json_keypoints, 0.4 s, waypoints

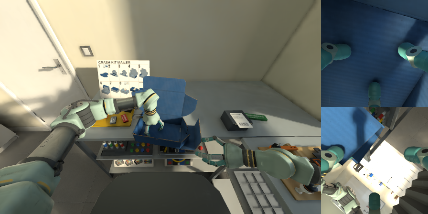R 336 -198 928, 40 77 -49, -92 30 -27, 84, tips 0 -51 146, 43 25 147, -43 25 147. L 504 48 867, 0 -1 -100, 83 56 0, 68, tips 0 42 147, 35 -22 146, -36 -21 146. Base. Head 0 42. Camera 104 -4 1412, 74 0 -67, 0 -100 0
{"right": {"points": [288.9, -290.6, 987.4, 384.2, -213.4, 941.9, 288.6, -182.2, 914.1], "thumb": [0.0, -51.2, 146.4], "index": [43.2, 24.8, 146.6], "middle": [-43.0, 24.8, 146.9]}, "left": {"points": [503.6, 48.5, 987.3, 540.1, 72.2, 867.2, 467.2, 23.5, 867.5], "thumb": [0.0, 42.3, 146.7], "index": [35.1, -21.9, 146.1], "middle": [-36.3, -20.9, 146.5]}, "base": [0.0, 0.0, 0.000], "head": [-0.001, 0.733]}

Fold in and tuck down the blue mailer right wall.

{"right": {"points": [317.2, -296.7, 988.5, 395.2, -192.8, 967.1, 312.8, -201.8, 897.3], "thumb": [0.0, -52.2, 146.4], "index": [45.2, 25.8, 146.7], "middle": [-45.0, 25.8, 146.9]}, "left": {"points": [502.0, 52.5, 969.2, 539.2, 77.1, 849.1, 464.3, 27.7, 849.3], "thumb": [0.0, 41.4, 146.2], "index": [43.1, -15.9, 148.1], "middle": [-32.7, -24.0, 146.7]}}
